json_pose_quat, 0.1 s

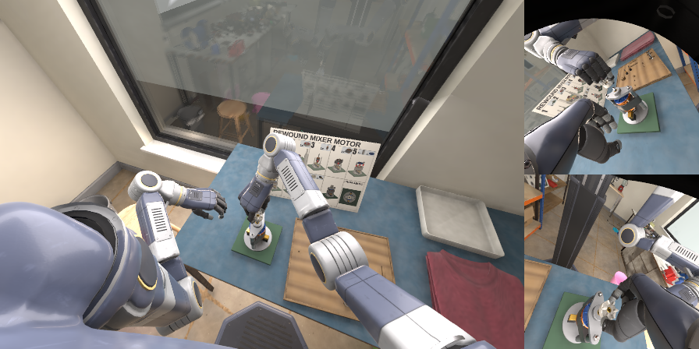R 382 144 191, -1 -1 -100, -94 35 0, 15, tips 15 25 124, 16 66 125, 6 45 62, -10 42 56, -22 42 51. L 350 287 154, 10 -18 -98, -46 87 -21, 19, tips 15 -30 125, 21 -64 125, 4 -65 126, -12 -65 122, -28 -67 109. Base. Camera 105 29 765, 60 22 -77, 34 -94 0
{"right": {"position": [0.382, 0.144, 0.191], "rotation": [0.006, 0.570, -0.822, 0.001], "gripper": 0.015, "thumb": [0.015, 0.025, 0.124], "index": [0.016, 0.066, 0.125], "middle": [0.006, 0.045, 0.062], "ring": [-0.010, 0.042, 0.056], "little": [-0.022, 0.042, 0.051]}, "left": {"position": [0.350, 0.287, 0.154], "rotation": [0.027, -0.239, 0.965, -0.100], "gripper": 0.019, "thumb": [0.015, -0.030, 0.125], "index": [0.021, -0.064, 0.125], "middle": [0.004, -0.065, 0.126], "ring": [-0.012, -0.065, 0.122], "little": [-0.028, -0.067, 0.109]}, "base": [0.000, 0.000, 0.000]}

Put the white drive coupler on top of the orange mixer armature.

{"right": {"position": [0.382, 0.146, 0.184], "rotation": [0.004, 0.571, -0.821, 0.000], "gripper": 0.000, "thumb": [0.016, 0.038, 0.121], "index": [0.018, 0.053, 0.121], "middle": [0.006, 0.044, 0.063], "ring": [-0.011, 0.043, 0.056]}, "left": {"position": [0.350, 0.286, 0.154], "middle": [0.004, -0.064, 0.126], "ring": [-0.012, -0.066, 0.122], "little": [-0.027, -0.067, 0.109]}}
